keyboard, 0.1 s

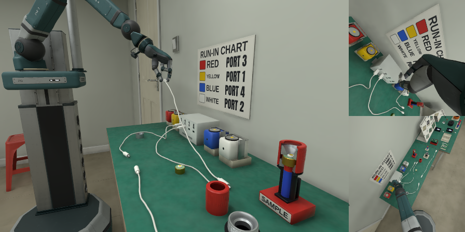R -40 13 788, 12 91 -39, 97 -3 25, 2, tips 15 35 124, 16 59 125, 7 44 63. Base. Camera 1060, 0 21 98, 100 1 0

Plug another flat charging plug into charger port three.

> d10 f7 i2 e1 x2
